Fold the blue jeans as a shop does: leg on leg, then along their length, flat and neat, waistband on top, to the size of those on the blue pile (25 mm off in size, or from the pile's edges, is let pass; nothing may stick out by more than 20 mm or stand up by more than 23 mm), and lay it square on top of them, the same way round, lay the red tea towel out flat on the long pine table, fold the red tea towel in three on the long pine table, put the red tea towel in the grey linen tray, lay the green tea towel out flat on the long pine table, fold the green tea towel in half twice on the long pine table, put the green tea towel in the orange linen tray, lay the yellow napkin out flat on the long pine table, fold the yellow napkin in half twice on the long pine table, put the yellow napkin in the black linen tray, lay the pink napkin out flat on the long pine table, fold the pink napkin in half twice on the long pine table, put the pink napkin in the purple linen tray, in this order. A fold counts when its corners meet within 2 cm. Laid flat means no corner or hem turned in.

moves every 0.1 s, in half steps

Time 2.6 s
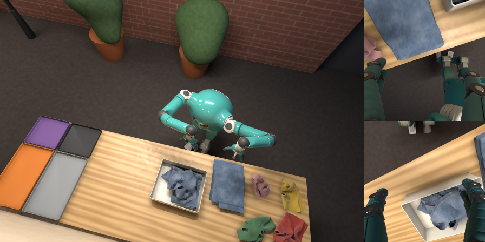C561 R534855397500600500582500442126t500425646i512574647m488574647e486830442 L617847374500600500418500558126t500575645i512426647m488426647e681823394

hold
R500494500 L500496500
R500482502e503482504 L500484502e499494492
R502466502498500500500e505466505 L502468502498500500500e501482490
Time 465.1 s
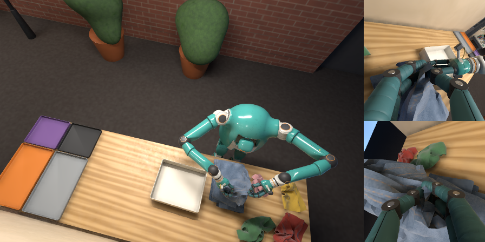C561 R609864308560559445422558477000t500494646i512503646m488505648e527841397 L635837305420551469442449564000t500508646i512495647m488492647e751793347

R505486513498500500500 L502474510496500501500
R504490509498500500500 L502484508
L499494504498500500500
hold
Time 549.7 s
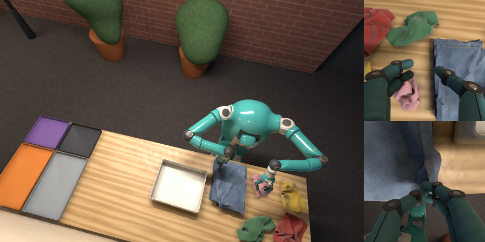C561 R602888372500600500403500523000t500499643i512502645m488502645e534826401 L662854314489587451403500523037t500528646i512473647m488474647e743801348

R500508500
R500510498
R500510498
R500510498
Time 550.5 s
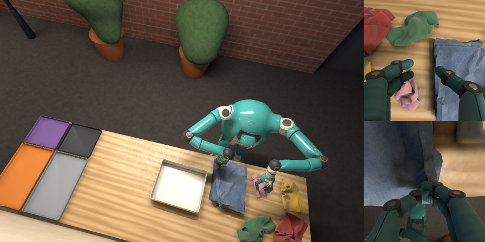C561 R602892371500600500403500523000t500499643i512502645m488502645e534828401 L662854314489587451403500523037t500528646i512473647m488474647e743801348

R500510500
R500510500
R500512500
R498512500
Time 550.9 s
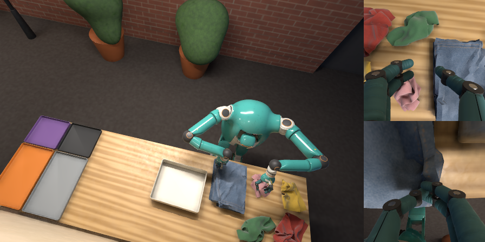C561 R602895371500600500403500523000t500499643i512502645m488502645e534830401 L662854314489587451403500523037t500528646i512473647m488474647e743801348

R498512500
R500512500
R502512500
R500512500
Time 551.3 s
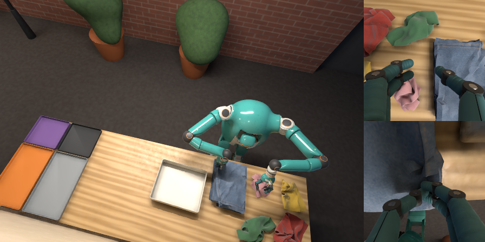C561 R602897371500600500403500523000t500499643i512502645m488502645e534831401 L662854314489587451403500523037t500528646i512473647m488474647e743801348

R500514500
R500498500
hold
hold
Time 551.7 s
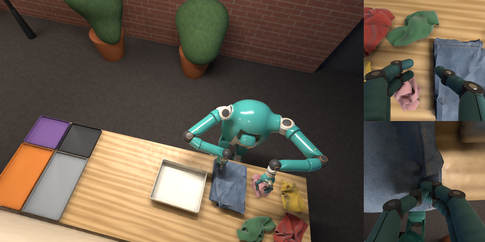C561 R602897371500600500403500523000t500499643i512502644m488502645e534831401 L662854314489587451403500523037t500528646i512473647m488474647e743801348

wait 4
R500502500
hold
R501502504
R502502508
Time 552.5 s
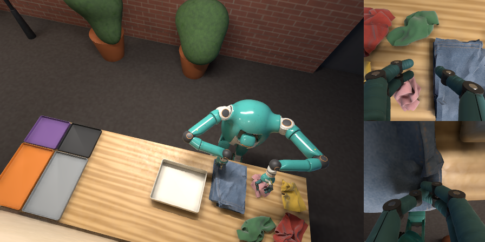C561 R602898372500600500403500523000t500499643i512502644m488502645e534832401 L662854314489587451403500523037t500528646i512473647m488474647e743801348

R500502508
R500502508
R502502510
R502502510
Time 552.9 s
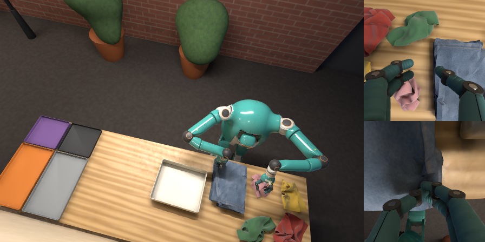C561 R602898373500600500403500523000t500499643i512502644m488502645e533832402 L662854314489587451403500523037t500528646i512473647m488474647e743801348

R502502508
R502502508
hold
hold
